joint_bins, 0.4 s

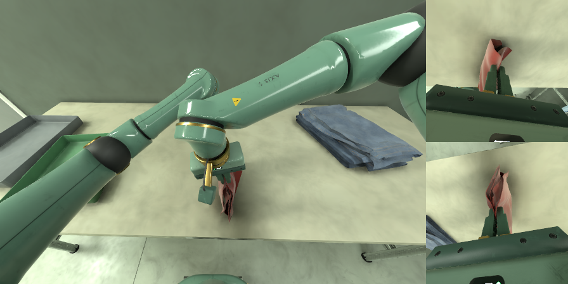R joints 124 7 -108 115 -107 99 -114, 372 -33 964, 10 -25 -96, -8 96 -25, 4. L joints 79 5 -57 73 123 -129 -69, 515 -28 939, -19 -27 -94, 7 -96 26, 4. Torso joints 271. Base. Head 0 46. Camera 175 0 1307, 70 0 -72, 0 -100 0

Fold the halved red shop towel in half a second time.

127 123 128 124 128 129 129 5 127 132 128 131 129 128 128 14 128 128 128 128 128 128
